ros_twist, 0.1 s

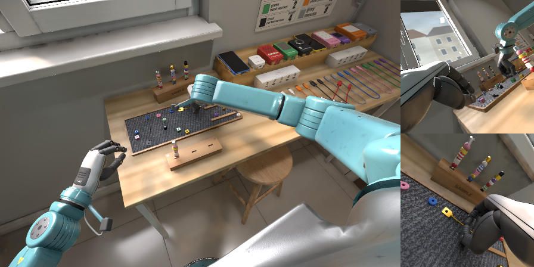R 619 -265 3, 8 -3 -100, 94 -34 9, 0, tips 18 38 106, 20 51 108, 6 43 67. L 519 21 55, 50 -64 -59, -54 30 -78, 2, tips 15 -38 124, 21 -55 125, 4 -56 125. Base. Camera 166 -36 523, 52 -29 -80, -49 -87 0

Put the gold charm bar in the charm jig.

right_twist: {linear: {x: 0.000, y: 0.000, z: 0.045}, angular: {x: 0.00, y: 0.00, z: 0.00}}
right_gripper: {position: 0.000}
right_thumb: {thumb_x: 0.000, thumb_y: 0.000, thumb_z: 0.000}
right_index: {index_x: 0.000, index_y: 0.000, index_z: 0.000}
right_middle: {middle_x: 0.000, middle_y: 0.000, middle_z: 0.000}
left_twist: {linear: {x: 0.000, y: 0.000, z: 0.000}, angular: {x: 0.00, y: 0.00, z: 0.00}}
left_gripper: {position: 0.002}
left_thumb: {thumb_x: 0.000, thumb_y: 0.000, thumb_z: 0.000}
left_index: {index_x: 0.000, index_y: 0.000, index_z: 0.000}
left_middle: {middle_x: 0.000, middle_y: 0.000, middle_z: 0.000}
cmd_vel: {linear: {x: 0.000, y: 0.000}, angular: {z: 0.00}}
